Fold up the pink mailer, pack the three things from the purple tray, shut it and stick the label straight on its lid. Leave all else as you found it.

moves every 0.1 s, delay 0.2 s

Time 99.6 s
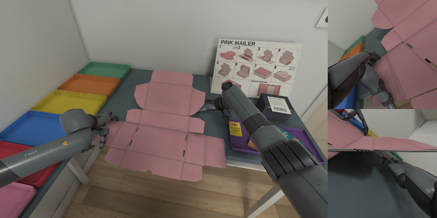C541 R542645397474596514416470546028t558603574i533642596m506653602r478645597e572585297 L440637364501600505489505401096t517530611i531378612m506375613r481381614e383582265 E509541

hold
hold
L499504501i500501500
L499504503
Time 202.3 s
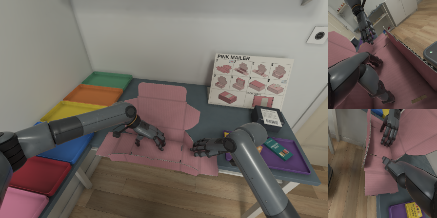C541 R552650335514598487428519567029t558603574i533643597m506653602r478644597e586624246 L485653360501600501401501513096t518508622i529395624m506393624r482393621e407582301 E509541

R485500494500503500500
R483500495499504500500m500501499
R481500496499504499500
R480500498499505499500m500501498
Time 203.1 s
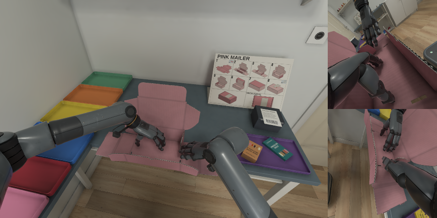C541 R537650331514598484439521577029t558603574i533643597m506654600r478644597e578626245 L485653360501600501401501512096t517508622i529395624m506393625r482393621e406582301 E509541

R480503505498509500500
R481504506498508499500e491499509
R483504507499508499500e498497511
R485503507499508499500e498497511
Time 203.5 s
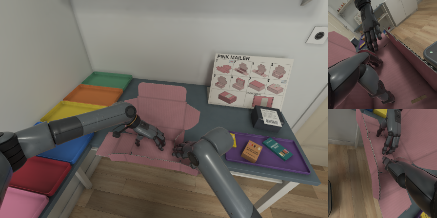C541 R528651332512597480451523584028t558603574i533643597m506652601r478644597e573627249 L485653360501600501401501512096t517508622i529395624m506393625r482393621e407582301 E509541

R487504508499507500500m500499501e496498510
R490504508499506500500e497498509
R494504505
Rm500500501
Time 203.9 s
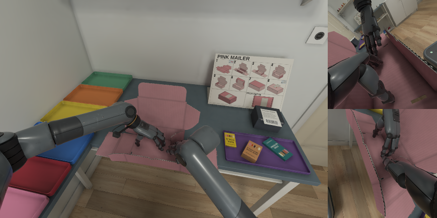C541 R522652335511597477461525588028t558603574i533643597m506651603r478644597e572626253 L485653360501600501401501512096t517508622i529395624m506393625r482393621e407582301 E509541

hold
Rm500501499
Rm500502498
hold
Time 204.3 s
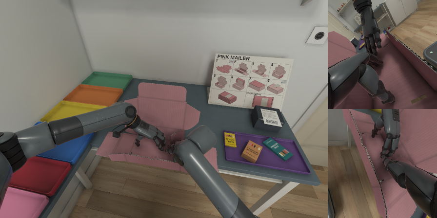C541 R521652335511597477461525589028t558603574i533643597m506651604r478644597e572626253 L485653360501600501401501512096t517508622i529395624m506393625r482393621e406582301 E509541

Rm500503497 Lt501500500
Rm500502497
Rm500502497
Rm500502497
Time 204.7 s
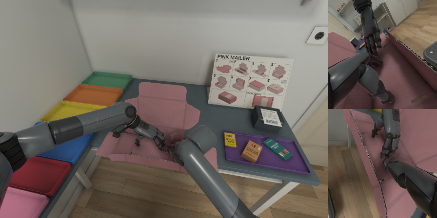C541 R521652335511597477461525589029t558603574i533643597m506653602r478644597e572626253 L485653360501600501401501513096t518508622i529395624m506393625r482393621e406582301 E509541

Rm500501498 Lm500506501
Rm500501499
hold
Lt500499500
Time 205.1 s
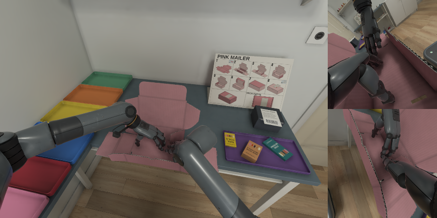C541 R521652335511597477461525589029t558603574i533643597m506654600r478644597e572626253 L485653360501600501401501513096t518509622i529395624m506393624r482393621e406582301 E509541

Lm500505502
hold
Rm500499500
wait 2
Rm500499501
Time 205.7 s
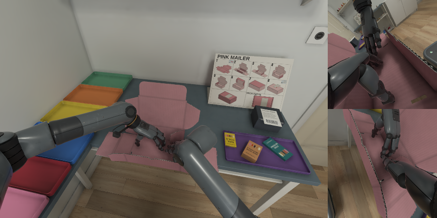C541 R521652335511597477461525589028t558603574i533643597m506652601r478644597e572626253 L485653360501600501401501512096t517509622i529395624m506393624r482393621e407582301 E509541

hold
Lm500506502
Rm500500501
Rm500500501
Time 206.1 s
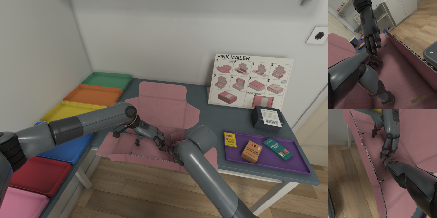C541 R521652335510597477461525589028t558603574i533643597m506651602r478644597e572626253 L485653360501600501401501512096t517509622i529395624m506393624r482393621e407582301 E509541

hold
Rm500502498
hold
Rm500503497
hold
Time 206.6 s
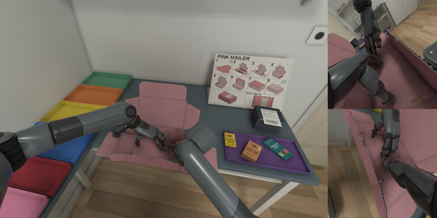C541 R521652335511597477461525589028t558603574i533643597m506652603r478644597e572626253 L485653360501600501401501512096t517509622i529395624m506393624r482393621e407582301 E509541

Rm500503497
Rm500499500
Rm500498502
Rm500501498
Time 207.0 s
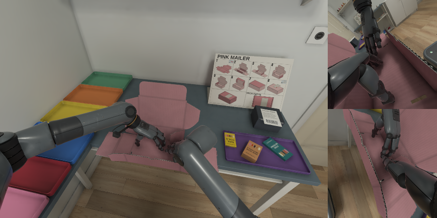C541 R521652335511597477461525589029t558603574i533643597m506653601r478644597e572626253 L485653360501600501401501512096t517509622i529395624m506393624r482393621e406582301 E509541

hold
Rm500505493
Rm500505493
Rm500505493
